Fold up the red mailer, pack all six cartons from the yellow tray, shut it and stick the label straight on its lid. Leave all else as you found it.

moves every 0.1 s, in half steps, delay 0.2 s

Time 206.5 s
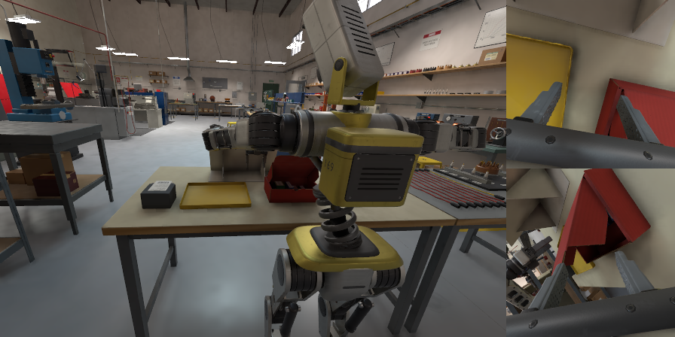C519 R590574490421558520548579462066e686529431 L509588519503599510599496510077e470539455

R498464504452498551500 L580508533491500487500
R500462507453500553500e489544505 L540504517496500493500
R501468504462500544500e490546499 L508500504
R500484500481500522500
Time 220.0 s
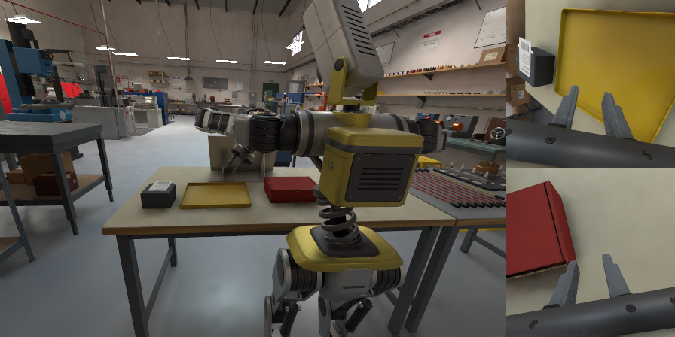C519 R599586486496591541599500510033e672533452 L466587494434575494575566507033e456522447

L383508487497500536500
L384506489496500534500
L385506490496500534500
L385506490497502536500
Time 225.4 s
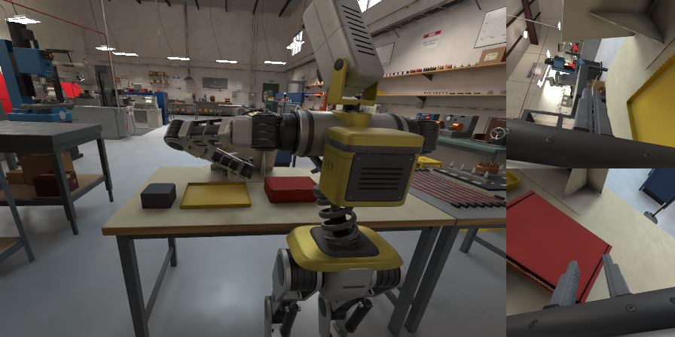C519 R573578493465551578548439562033e662533462 L473574497457507590503600494000e440532423

R457476490535454481500 L637502500503564501500e503514501
R458474492535454481500 L638502497504564499500e504512507
R455478494537452483500 L639504496506566498500e507514510
R455482497537452483500 L638506494507564500500
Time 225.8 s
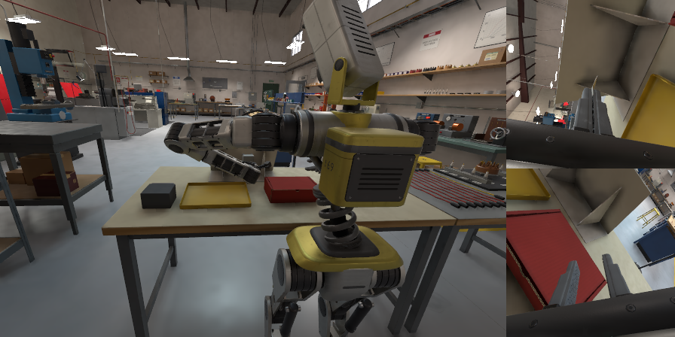C519 R563572492443537574516417554033e662530462 L503574496504505600501600495000e440535423

R454484500537454483500e494476506 L637508493507564500500
R454486500537454483500e489472509 L630508490504562499500
R455484497535454481500 L584506492503540501500
R456486496534456482500 L531504496501516502500
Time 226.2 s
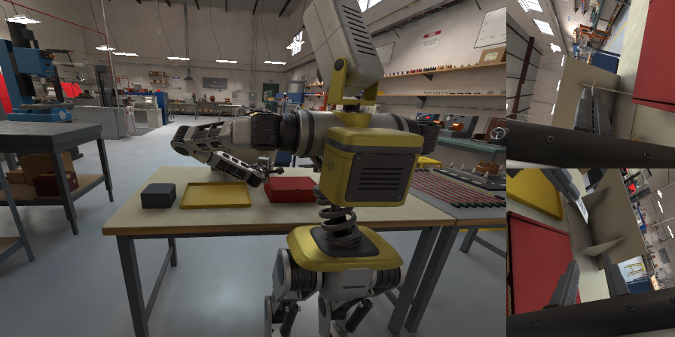C519 R553569491424527559488405529033e660525463 L531575494547500588500600500000e444538430

R472492497521470488500
hold
hold
L500500500
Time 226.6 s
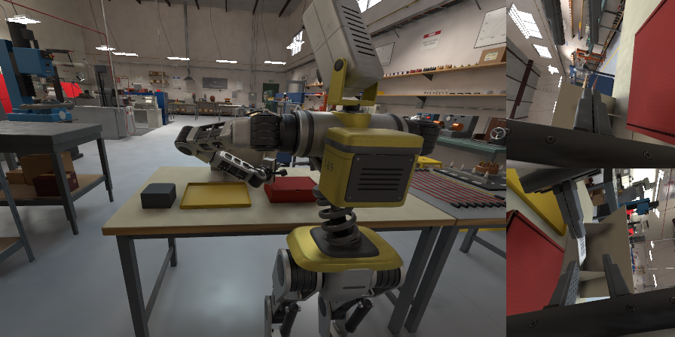C519 R548567491416526548477404513033e659522465 L532575493550500587500600500000e445538431

hold
R500498500
hold
hold
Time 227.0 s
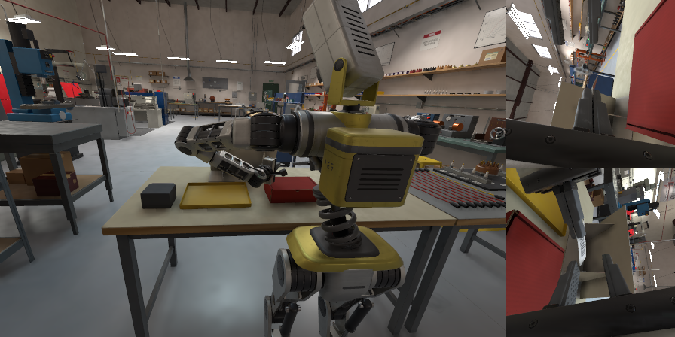C519 R548567491416526548477404514033e659522465 L532575493550500587500600500000e445538431

hold
R485524510510500515513e489558502
R469544518517500529500e482616498
R460544522514500529500e469614497
R456528524512500521500e461576502
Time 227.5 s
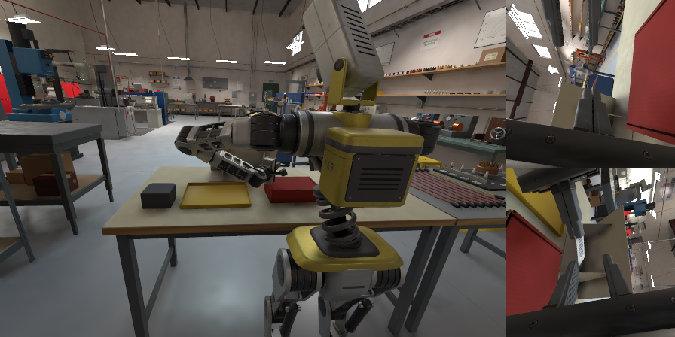C519 R545571493415518549485402509046e657533465 L532575493550500587500600500000e445538431

R451512523509500513500e455542511
R455504523506500508460
R472500516502500503460
R492498506501500502475
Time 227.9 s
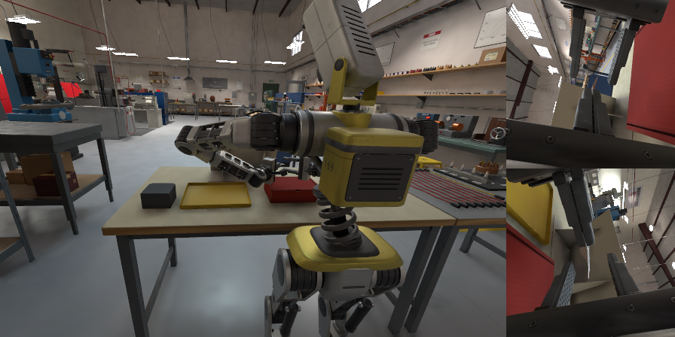C519 R535575498413501550499400500041e648545467 L532575493550500587500600500000e445538431

hold
hold
hold
L500500500500500500526
